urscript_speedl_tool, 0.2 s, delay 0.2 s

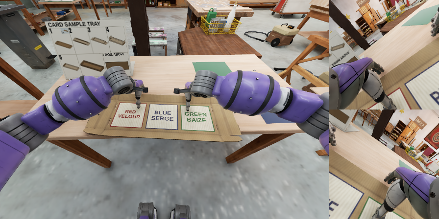R 115 408 385, 1 100 5, 7 -5 100, 96, tips 15 -9 124, 21 102 125, 4 102 125, -12 102 122. L -123 407 400, 0 100 5, -7 5 -100, 96, tips 15 9 124, 21 -102 125, 4 -103 126, -13 -103 122. Base. Camera 1273, 0 79 62, 100 0 0

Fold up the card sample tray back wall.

speedl(in_tool([0.002, -0.005, 0.030, 0.00, 0.00, -0.04]), a=5) # right
rq_move(0) # right
set_thumb([0.000, 0.000, 0.000]) # right
set_index([0.000, 0.000, 0.000]) # right
set_middle([0.000, 0.000, 0.000]) # right
set_ring([0.000, 0.000, 0.000]) # right
speedl(in_tool([0.001, 0.007, 0.026, 0.00, 0.00, 0.00]), a=5) # left
rq_move(0) # left
set_thumb([0.000, 0.000, 0.000]) # left
set_index([0.000, 0.000, 0.000]) # left
set_middle([0.000, 0.000, 0.000]) # left
set_ring([0.000, 0.000, 0.000]) # left
set_base([0.000, 0.000, 0.00])
